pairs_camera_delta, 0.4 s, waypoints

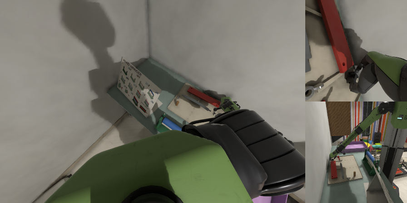R 603 36 856, 50 47 73, 19 -88 43, 21, tips 15 22 124, 15 73 125, 6 44 74, -10 40 66. Base. Camera 817, 0 -44 -90

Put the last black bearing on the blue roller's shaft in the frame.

position x=+0 y=+0 z=+0 rotation rx=+0.1 ry=+0.1 rz=+0.0 grip=-8 thumb thumb_x=+0 thumb_y=+4 thumb_z=+0 index index_x=+0 index_y=-6 index_z=+0 middle middle_x=+0 middle_y=+0 middle_z=+1 ring ring_x=+0 ring_y=+0 ring_z=+0 | base forward=+0 left=+0 turn_left=+0.0
